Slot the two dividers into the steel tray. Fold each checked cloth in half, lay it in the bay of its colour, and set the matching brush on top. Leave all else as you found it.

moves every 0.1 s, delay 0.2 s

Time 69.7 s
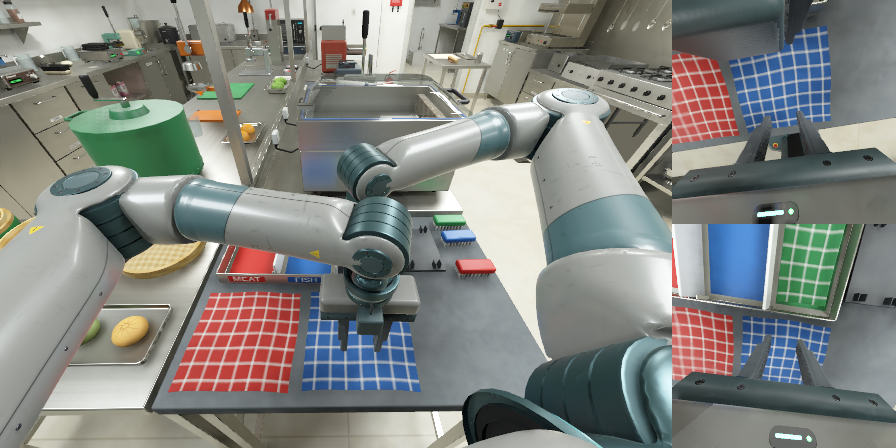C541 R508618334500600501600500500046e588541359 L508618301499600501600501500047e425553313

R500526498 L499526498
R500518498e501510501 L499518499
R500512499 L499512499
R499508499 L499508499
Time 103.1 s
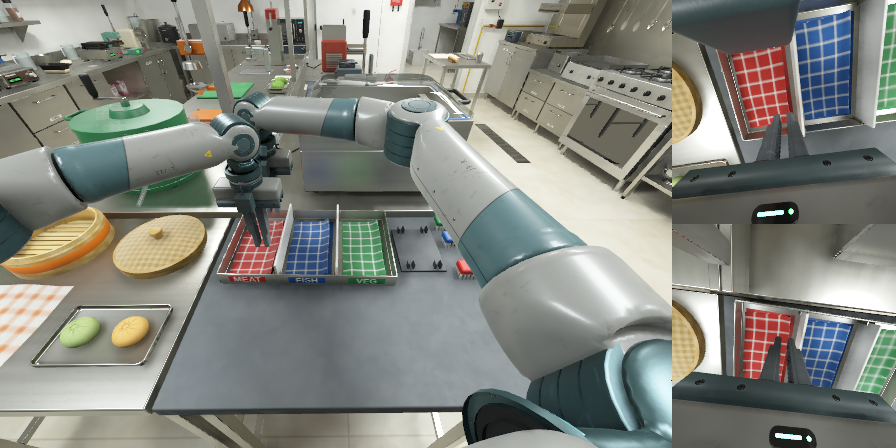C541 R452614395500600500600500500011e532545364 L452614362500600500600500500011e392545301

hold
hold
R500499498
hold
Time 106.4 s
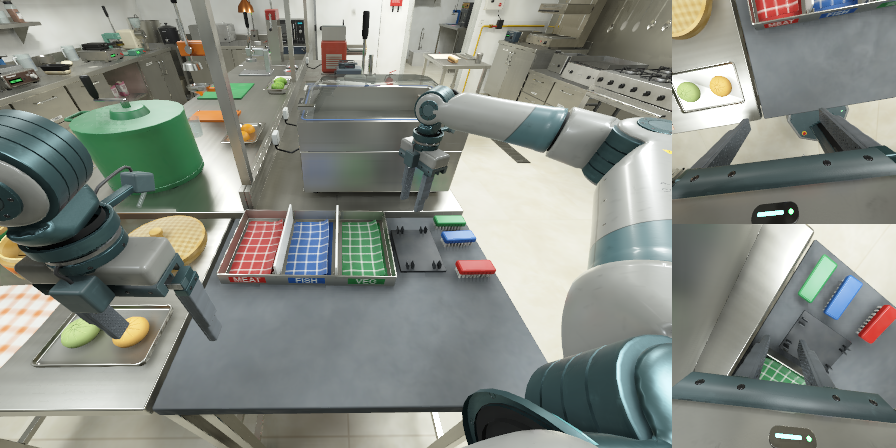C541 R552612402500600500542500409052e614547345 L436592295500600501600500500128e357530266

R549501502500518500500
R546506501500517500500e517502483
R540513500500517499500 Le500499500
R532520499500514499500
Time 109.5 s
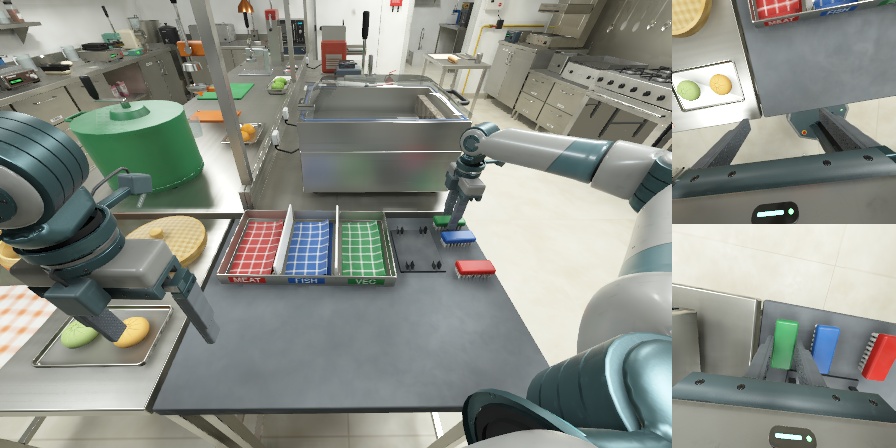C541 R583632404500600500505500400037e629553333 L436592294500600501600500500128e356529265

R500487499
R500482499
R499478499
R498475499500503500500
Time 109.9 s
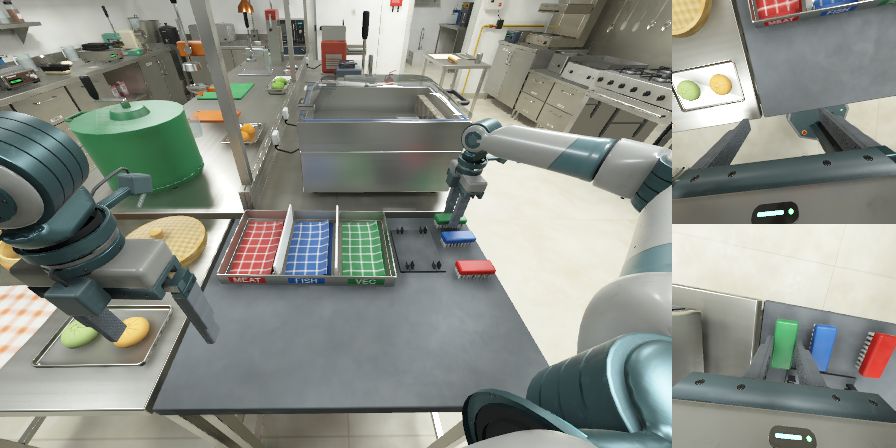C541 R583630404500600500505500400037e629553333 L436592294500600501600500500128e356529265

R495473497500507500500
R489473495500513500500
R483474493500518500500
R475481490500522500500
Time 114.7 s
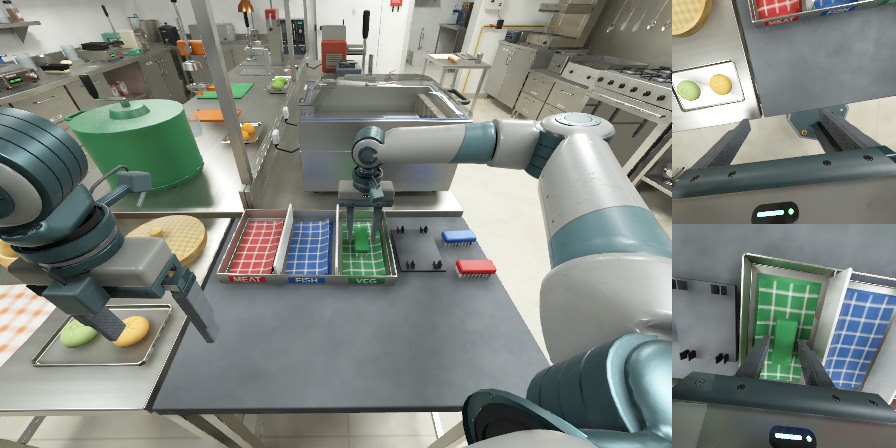C541 R514626380500600500400500500052e595548357 L436592294500600501600500500128e357529265

R503472499500489499500e500486499
R508472499500483500500
R518477500500479500500
R527484500500477500500
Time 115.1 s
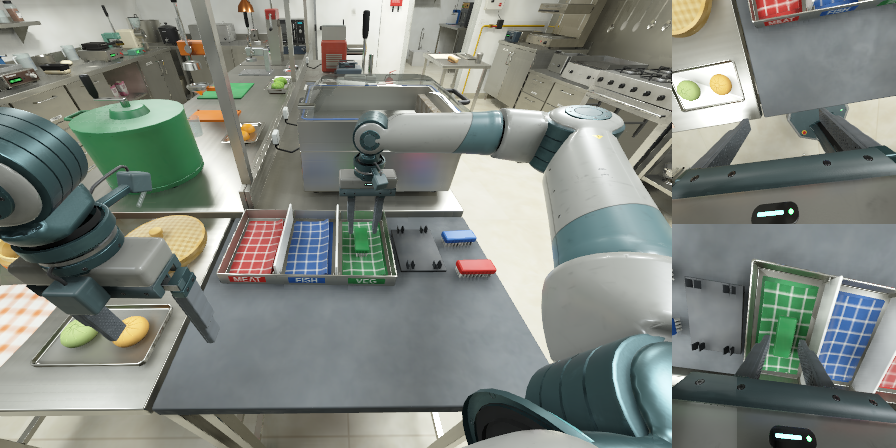C541 R514618380500600500400500494052e596545356 L436592294500600501600500500128e357529265

R534492501500476499500
R537497501500477499500
R539498501500477500500
R540498501500477500500
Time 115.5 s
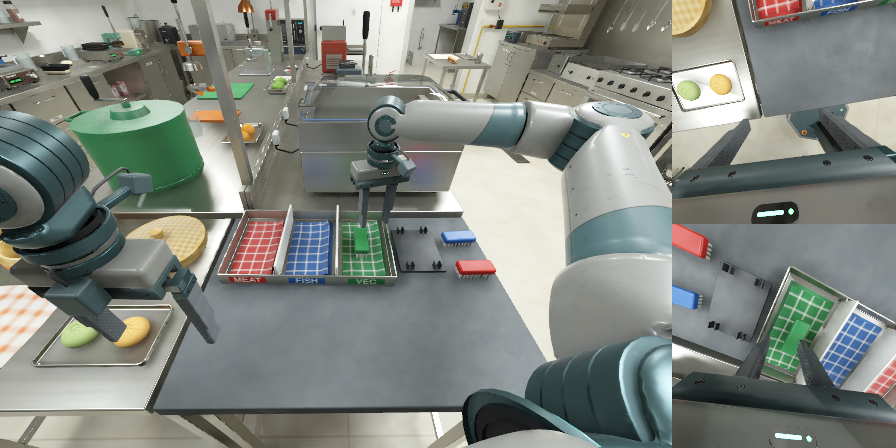C541 R523612381500600500406500467052e603543353 L436592294500600501600500500128e356529265

R541499502500477500500
R541500502500477499500
R542500501500477499500
R543499501500477499500e525503478
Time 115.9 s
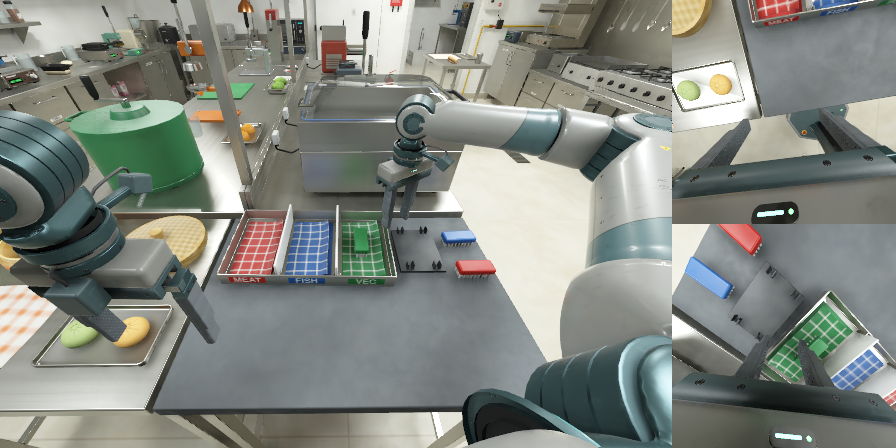C541 R537612382499600500419499441052e614546346 L436592294500600501600500500128e356529265

R544499501500477500500e525503477
R544499502501477500500
R543499503501477500500
R543500503500477499500
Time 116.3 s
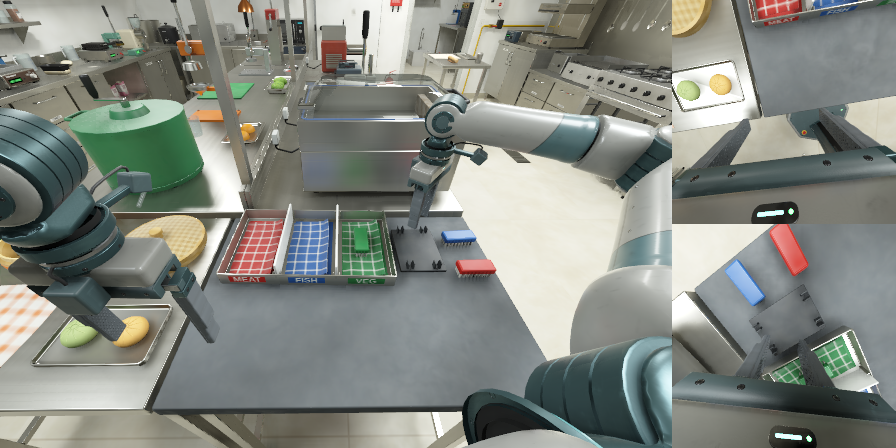C541 R552612383500600500439500420052e624547337 L436592294500600501600500500128e356529265

R541500503500477499500
R540501502500477499500
R537505502500477500500
R534511501500477500500
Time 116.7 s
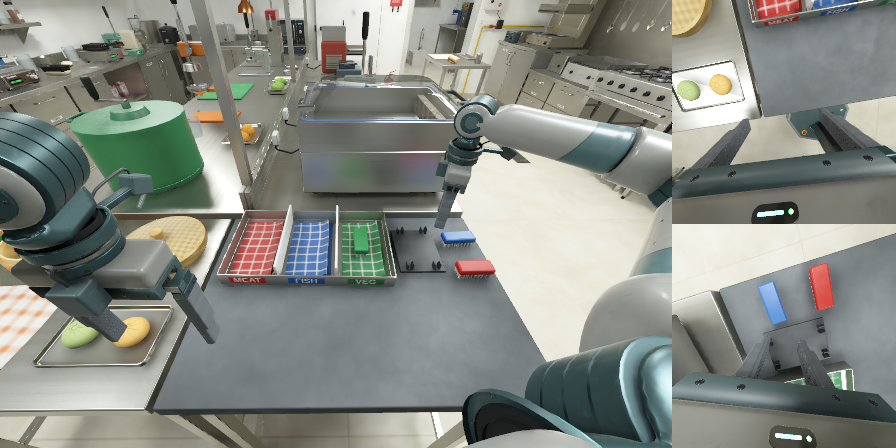C541 R568613385500600500465500406052e632550329 L436592294500600501600500500128e356529265

R528518501501477500500
R521523501501477499500
R513524501501483499500
R507524501500490499500
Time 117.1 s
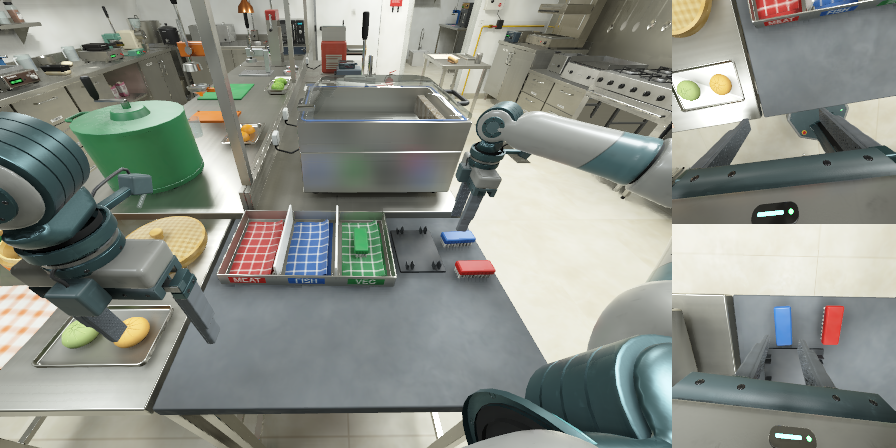C541 R581617386499600499493499400052e637552323 L436592294500600501600500500128e356529265

R503522500500496500500
R500520499
R499517498
R499513498501500500500
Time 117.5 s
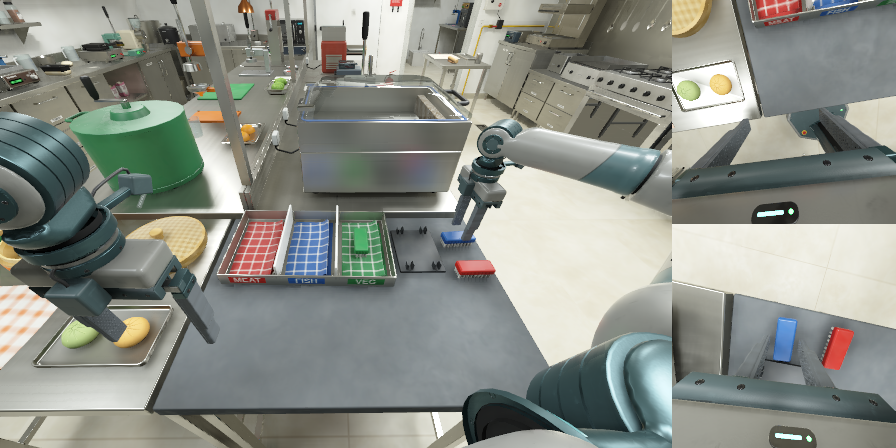C541 R584626387500600499509499400052e638554321 L436592294500600501600500500128e356529265

R499509498
R500505498
R500502499
hold
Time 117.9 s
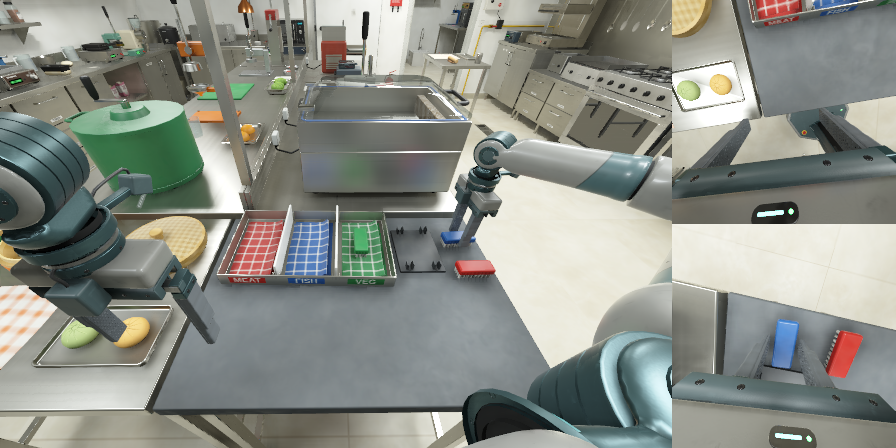C541 R584632387500600500510500400052e638555321 L436592294500600501600500500128e356529265

R499499499
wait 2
R499498499500500500460
R500498499500500500460
R500498499500500500460
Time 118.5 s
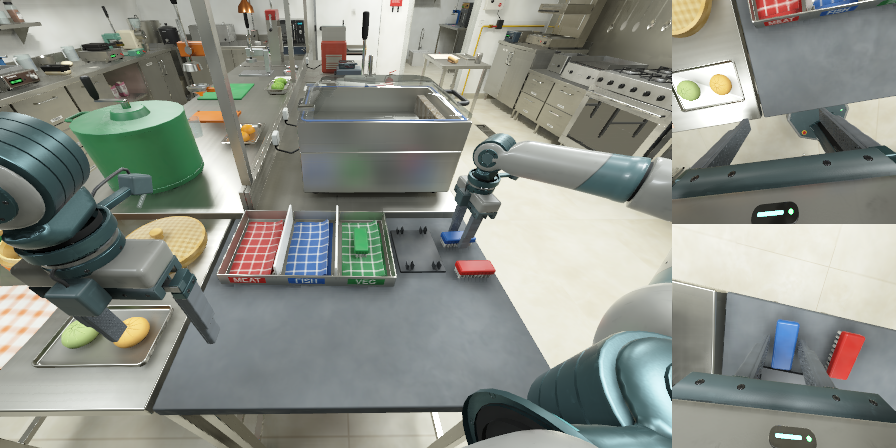C541 R584633387500600500510500400052e638555321 L436592294500600501600500500128e356529265

hold
hold
R499499498500500500490
R499499498500500500490
R499499498500500500490
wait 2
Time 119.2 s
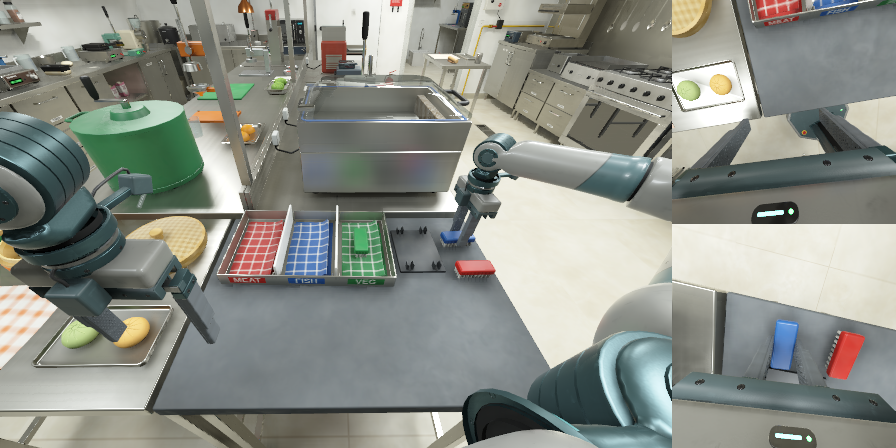C541 R584632387500600500510500400037e638555321 L436592294500600501600500500128e356529265

R500497499
R499494499
R499489499
R500484498
R500479499
R500475500
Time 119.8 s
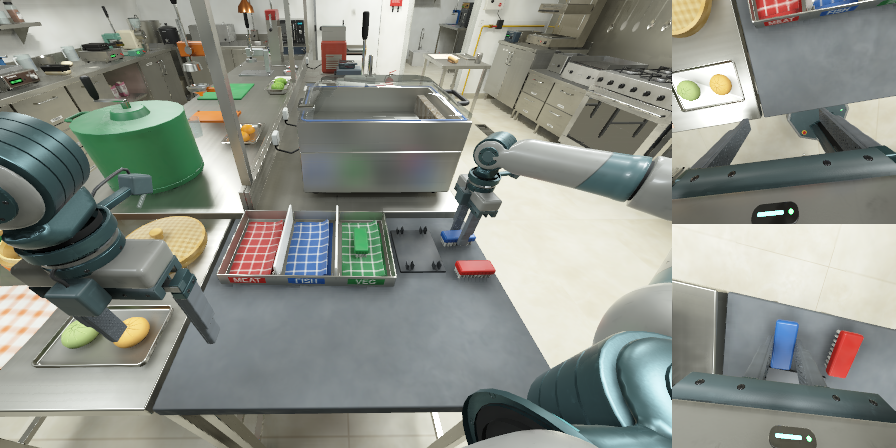C541 R584631387500600500510500400037e638555321 L436592294500600501600500500128e356529265

R500471499500503500500
R499468498500507500500
R492466497500513500500
R484468497500518500500
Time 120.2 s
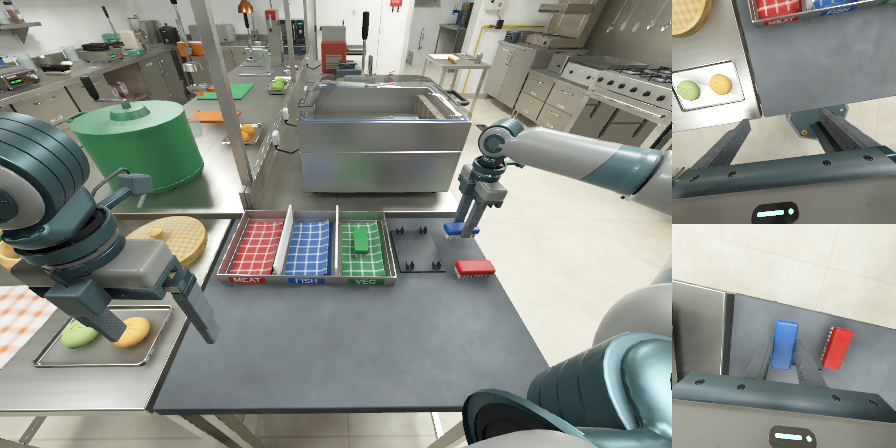C541 R584623387500600500509500400037e638554321 L436592294500600501600500500128e356529265

R471475498500521499500
R461484498500521499500e482490523 Le500501500
R453492497500521500500e479489526
R449496496500522500500
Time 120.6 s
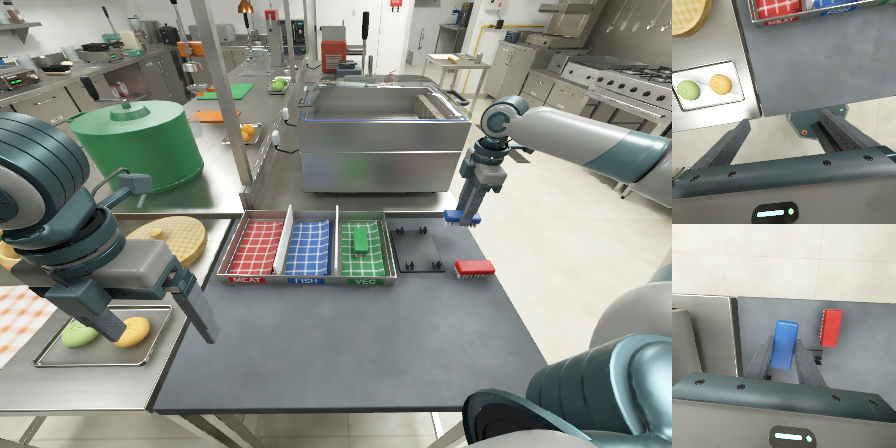C541 R579612387500600500489500401037e636552324 L436592294500600501600500500128e356529265

R448498495500522501500
R447499494500522501500
R445498495500522501500
R443498495500522500500
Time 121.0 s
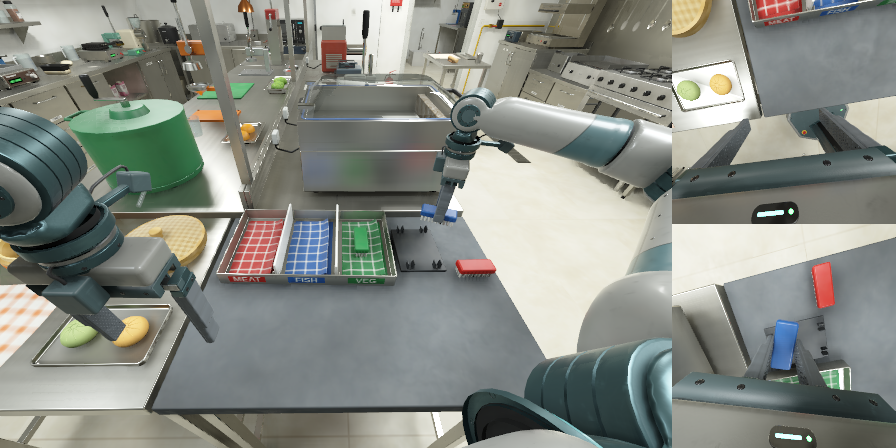C541 R562610385501600500462500407037e629548333 L436592294500600501600500500128e356529265

R441498495500522500500
R441499494500522500500e459490531
R440499495500522501500e457490530
R440499496500522501500e454490529
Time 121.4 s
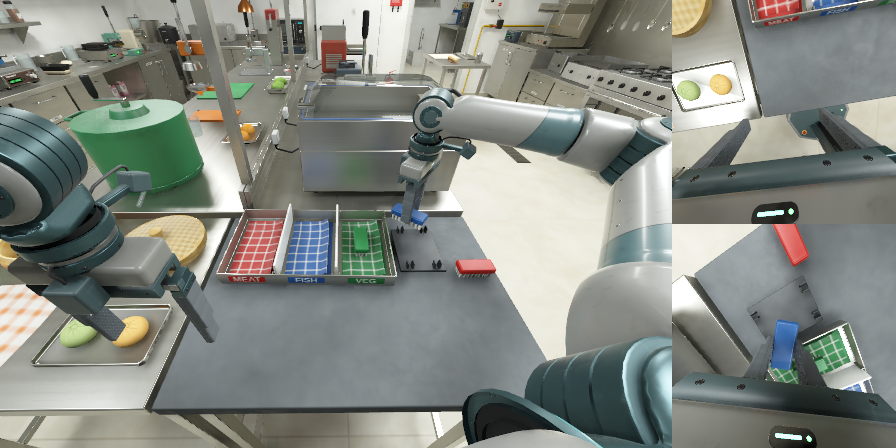C541 R542610384501600500438501421037e616545344 L436592294500600501600500500128e356529265

R441498496500522501500
R442498495500522501500
R443497495500522501500
R443498495500522500500
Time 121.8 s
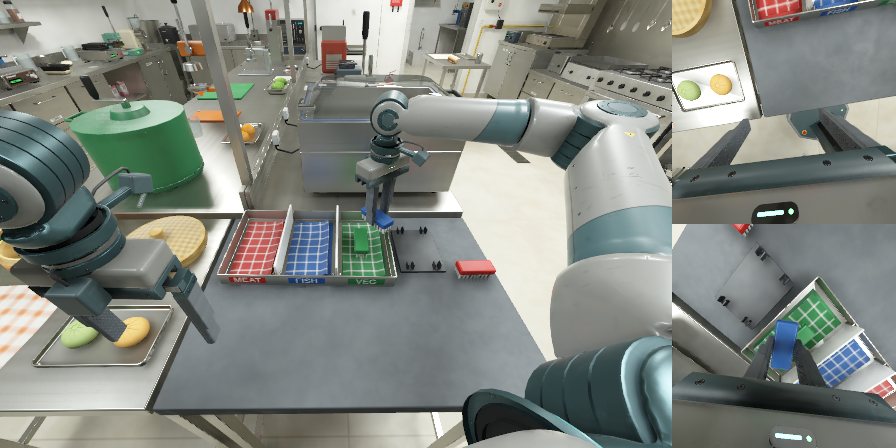C541 R520610382501600500419500441037e600542354 L436592294500600501600500500128e356529265

R445499496501522500500e450494517
R448501496501522500500e450494515
R451501496501522501500e454496512
R454501497500521501500e456498510
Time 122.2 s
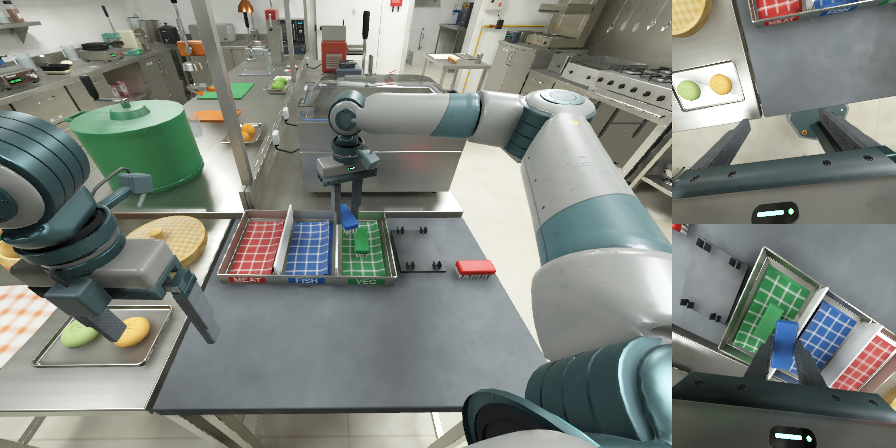C541 R500610381501600499406500466037e582540361 L436592294500600501600500500128e357529265

R460509497500519501500
R466517498500515500500
R478525498501509500500
R488529498
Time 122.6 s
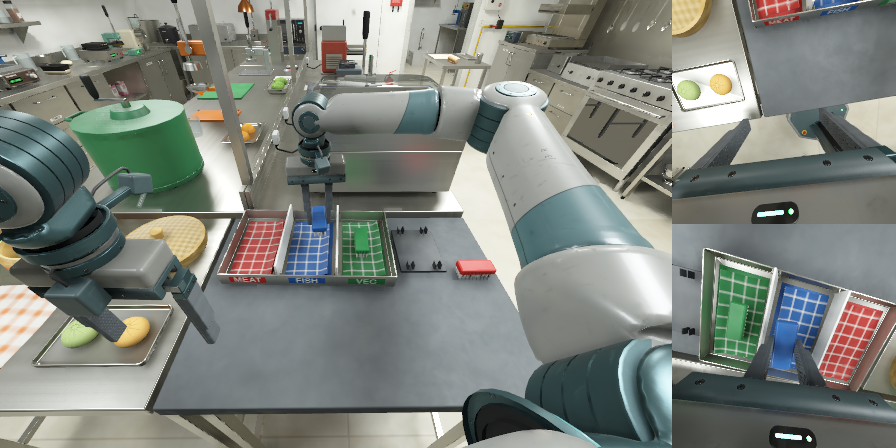C541 R483611379500600499400500492037e567539365 L436592294500600501600500500128e357529265

R496528498
R499525499500500501500
R500521499
R501517499
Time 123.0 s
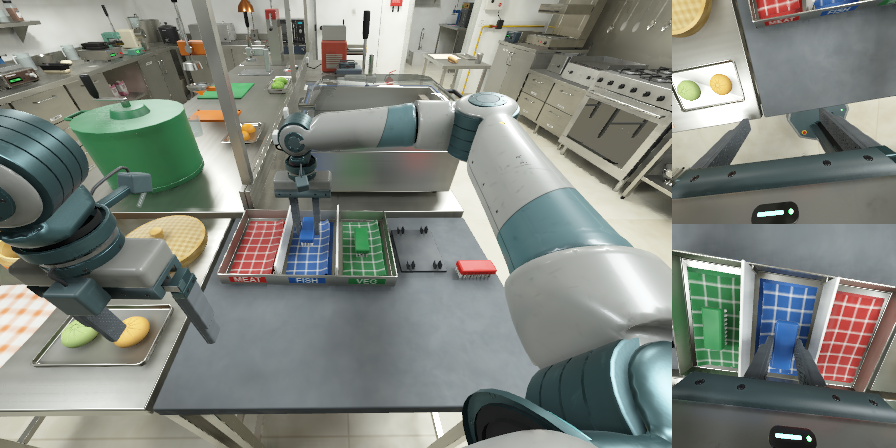C541 R477621379501600500400501500037e561544366 L436592294500600501600500500128e357529265

R501511499
R501507498
R500504499
R500503499
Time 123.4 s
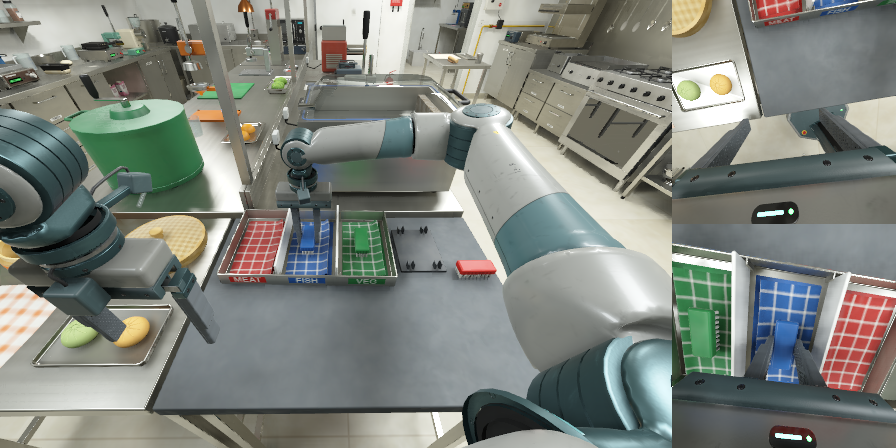C541 R477628379500600500400500500037e561548366 L436592294500600501600500500128e357529265

R500502499e498499500
hold
hold
R501499499
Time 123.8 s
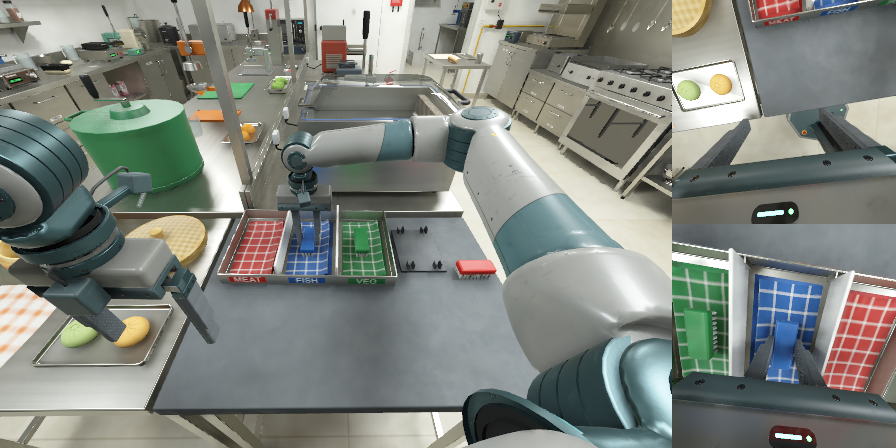C541 R477630379500600500400500500037e560549366 L436592294500600501600500500128e357529265

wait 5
R501500499
hold
hold
R501499499500500500515
hold
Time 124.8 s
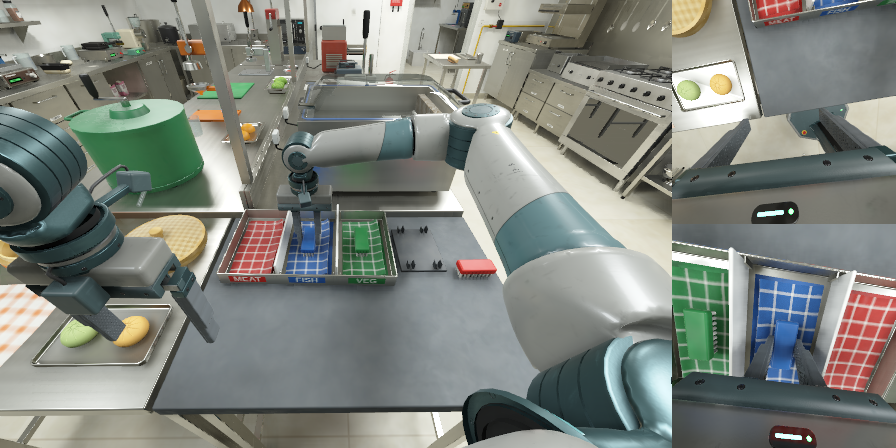C541 R478630379500600500400500500037e561548366 L436592294500600501600500500128e357528265

hold
R500499499
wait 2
R500497499
R500495499
R500491499
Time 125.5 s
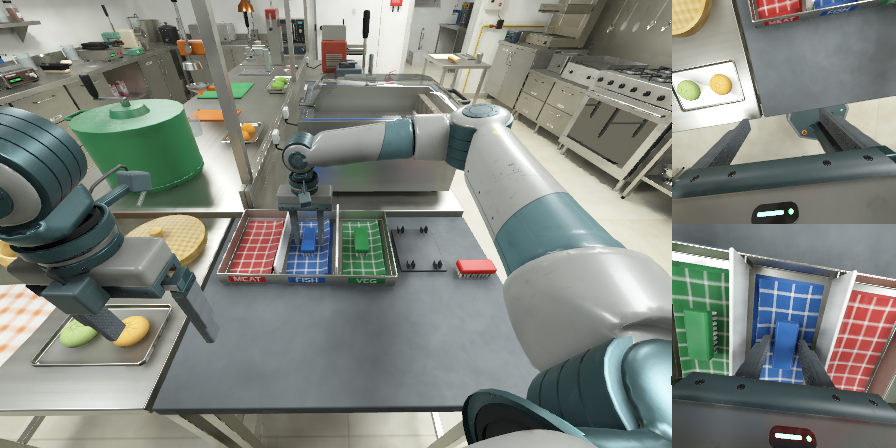C541 R478630379500600500400500500052e561548366 L436592294500600501600500500128e357528265

R500488499
R500483499
R500479499
R500474499
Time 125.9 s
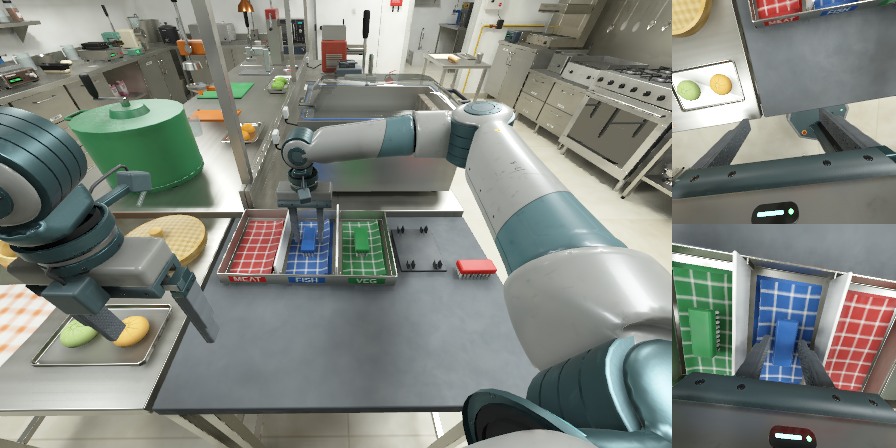C541 R478627379500600500400500500052e561547366 L436592294500600501600500500128e357528265

R502471499
R508470497500495500500
R516471496500489500500
R527479494500483500500e525489495
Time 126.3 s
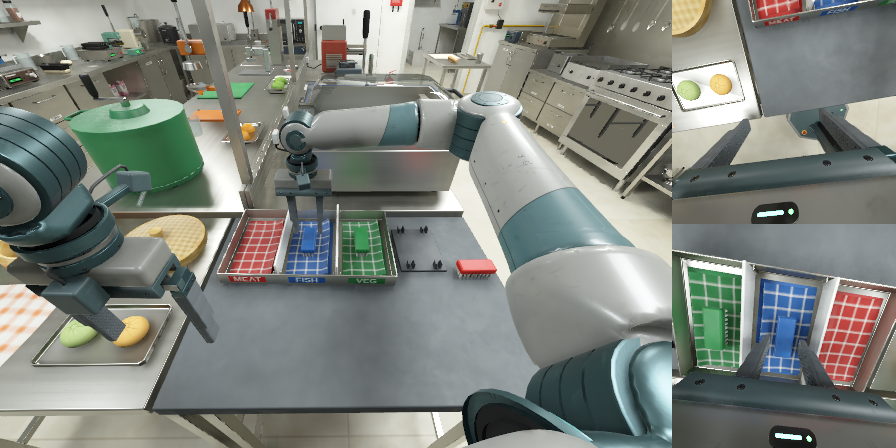C541 R478618379500600500400500500052e561543366 L436592294500600501600500500128e357528265

R537488492500481500500
R543495491500480500500
R547499490500480499500
R548500490500480499500
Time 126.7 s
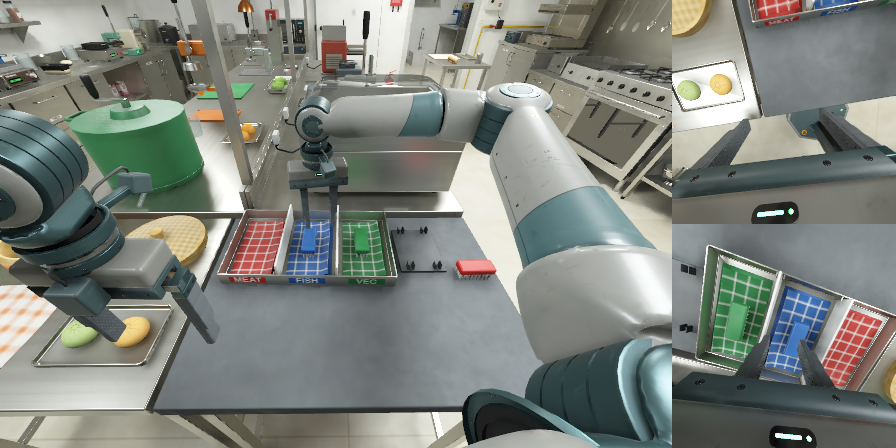C541 R488612377500600500402500479052e570539364 L436592294500600501600500500128e357529265

R549499489500480500500
R550499488500480500500
R552500487500480499500
R553501487499479499500
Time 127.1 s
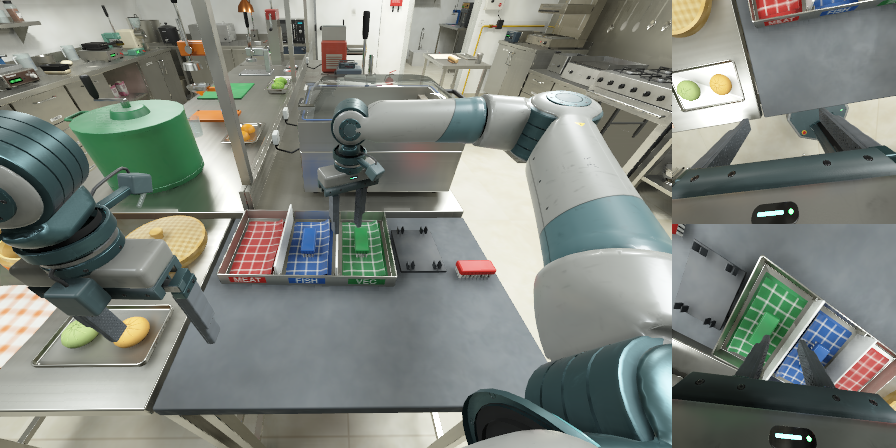C541 R505612374499600500411500455052e587541360 L436592294500600501600500500128e357529265

R553501487499479499500e547505474
R554500486499480499500
R555499486500480499500
R555499486500480500500
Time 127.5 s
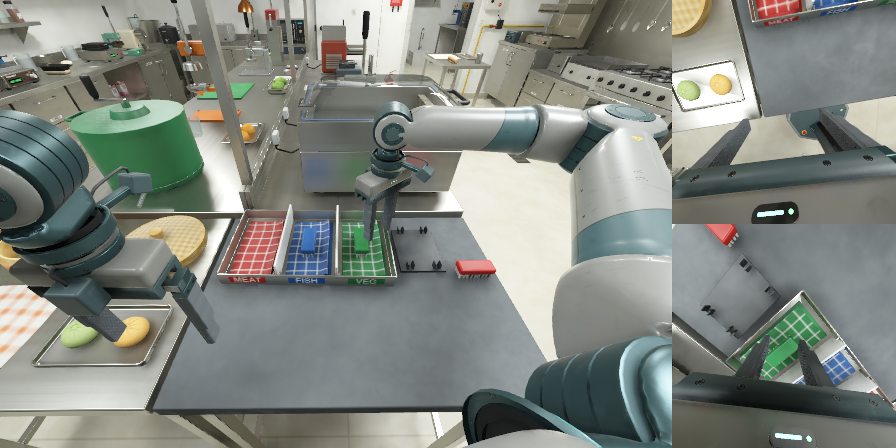C541 R525612370500600500425500433052e605544351 L436592294500600501600500500128e356529265

R555499486500480500500
R553500487500480499500
R552500489500480499500
R551500489500480499500
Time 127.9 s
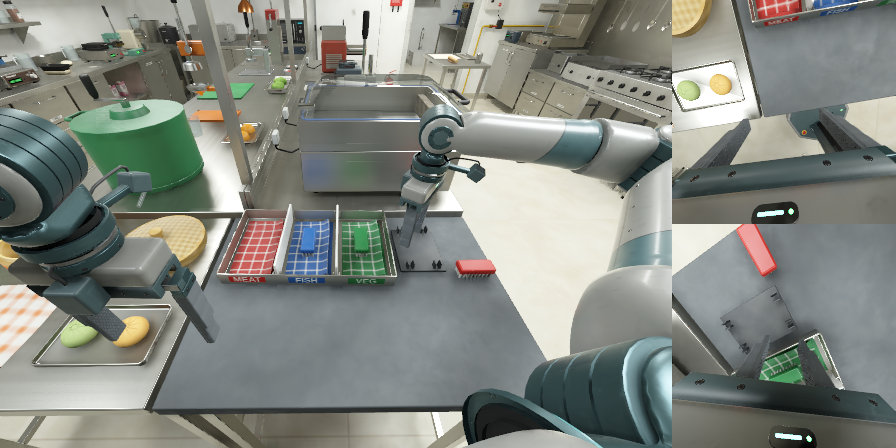C541 R545612366499600500444500417052e623547339 L436592294500600501600500500128e356529265

R551499488500480499500
R550499488500480499500
R548499489500480499500
R544502490500480499500
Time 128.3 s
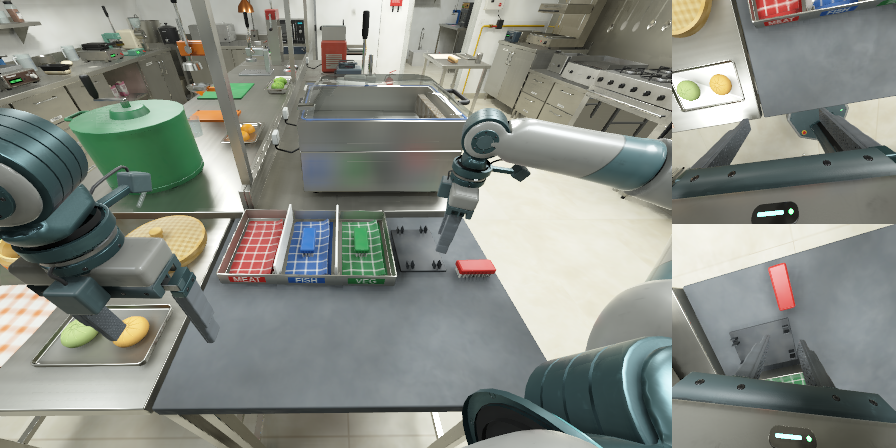C541 R563612363500600500467500406052e636551324 L436592294500600501600500500128e356529265

R540507491500480499500
R533514492500481500500
R527520493500483500500
R519524495500489499500
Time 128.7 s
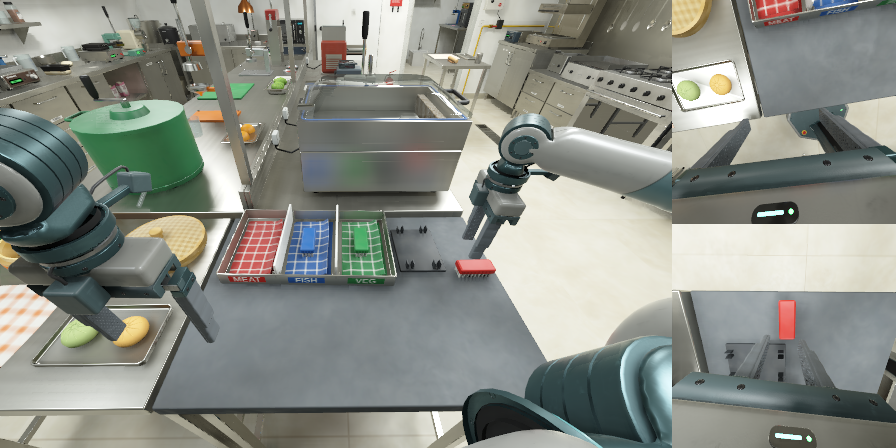C541 R579614360500600500492500400052e645555310 L436592294500600501600500500128e356529265

R511526496
R505526498
R501524498e500504499
R500520499
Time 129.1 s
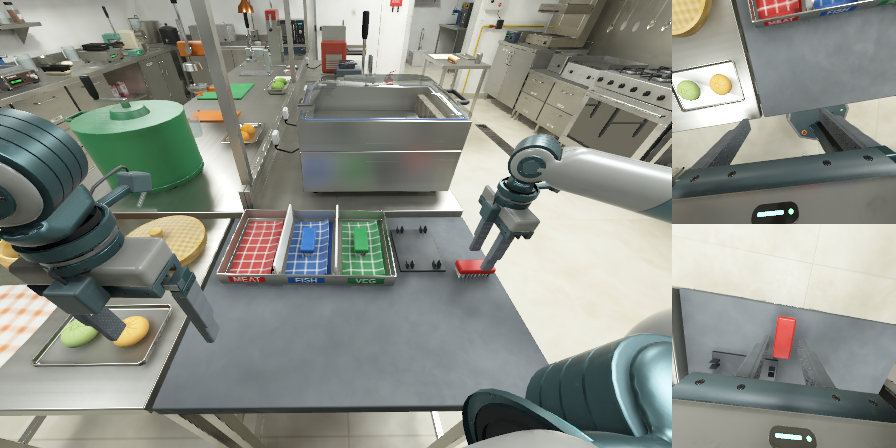C541 R586623359500600500505500400052e649556302 L436592294500600501600500500128e356529265

R499515499
R499510499
R499506499
hold
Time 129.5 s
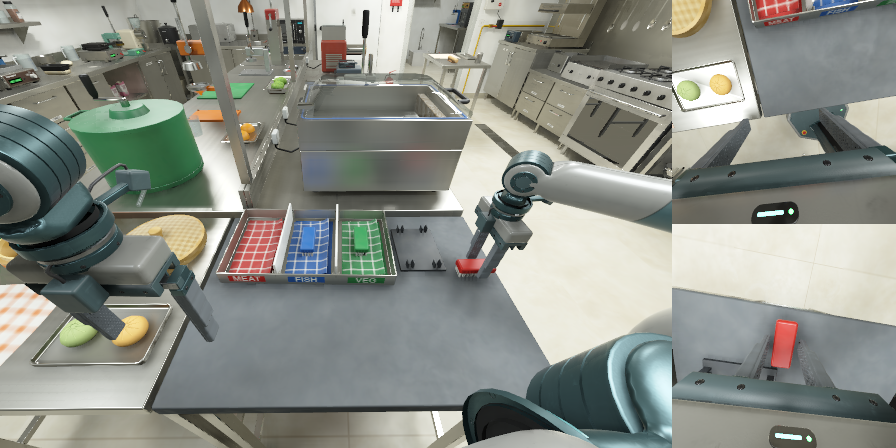C541 R586630359500600500504500400052e649557302 L436591294500600501600500500128e356528265

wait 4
R499499498
hold
hold
hold
R499498499500500500460
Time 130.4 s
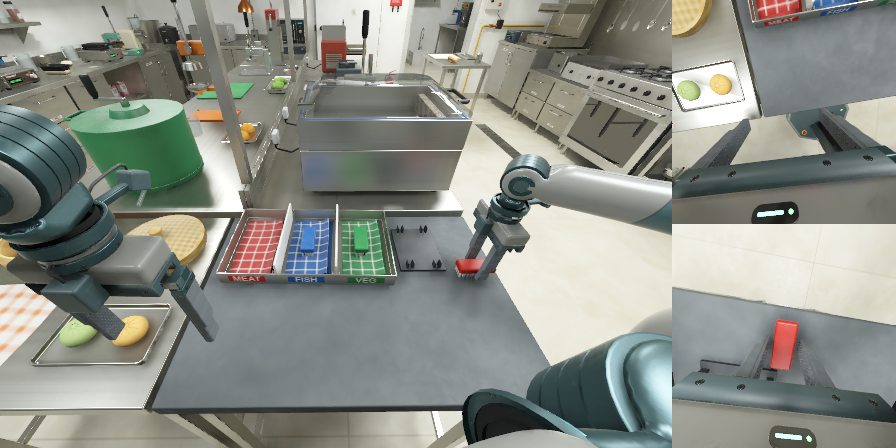C541 R586631359500600500504500400052e649557302 L436591294500600501600500500128e356528265

R499498499500500500460
R500498499500500500462
R500499499
hold
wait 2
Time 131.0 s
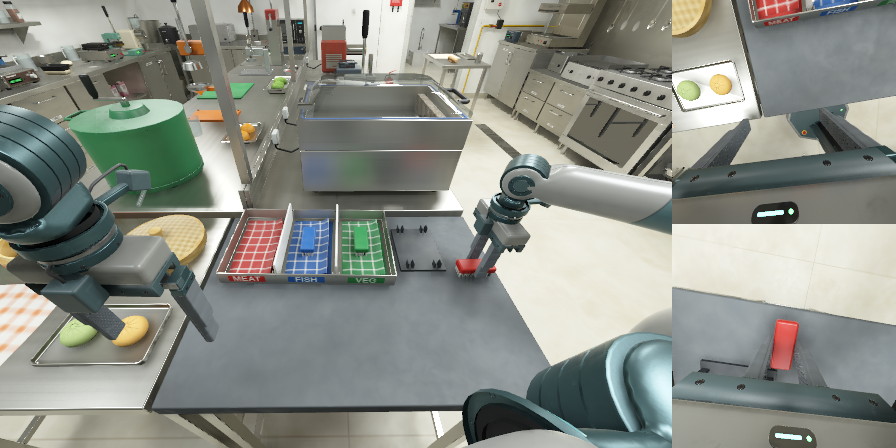C541 R586631359500600500504500400037e649557302 L436591294500600501600500500128e356528265

hold
R499497499
R499494499
R499490499
R500486498
R500482499
R500477499
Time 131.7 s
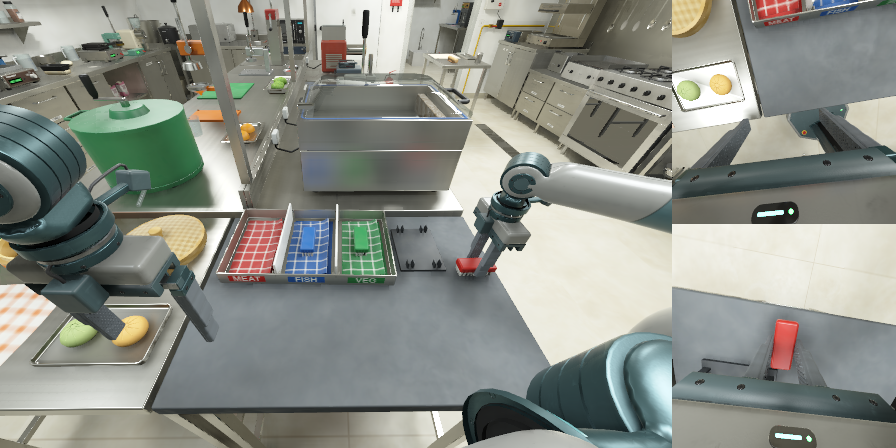C541 R586630359500600500504500400037e649557303 L436591294500600501600500500128e356528265

R500473499
R500470499
R495468499500504500500
R488467500500508500500
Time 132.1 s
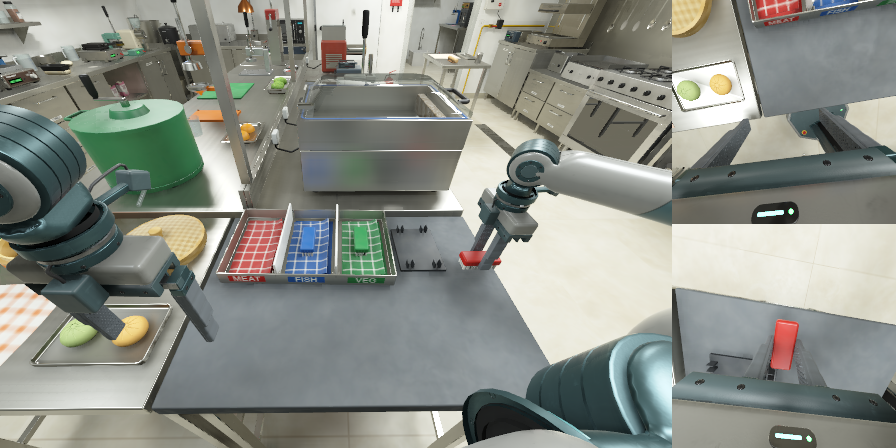C541 R586623359500600500504500400037e649556302 L436591294500600501600500500128e356528265

R477472502500513500500
R468479504500516500500
R460488505500517500500
R455494506500518500500e477487540
